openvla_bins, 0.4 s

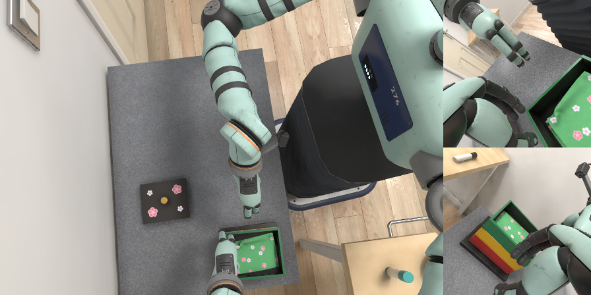R 62 107 757, 1 21 98, 5 98 -21, 37, tips 13 15 104, 17 64 105, 3 65 105. L 15 227 738, 2 21 98, 11 97 -21, 28, tips 12 -19 104, 18 -60 105, 3 -60 105. Base. Camera 918, -2 -21 -98

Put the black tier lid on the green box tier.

131 97 135 127 130 130 157 128 124 128 128 132 128 128 132 128 99 110 138 127 127 123 114 128 131 128 128 124 128 128 125 128 128 128 128
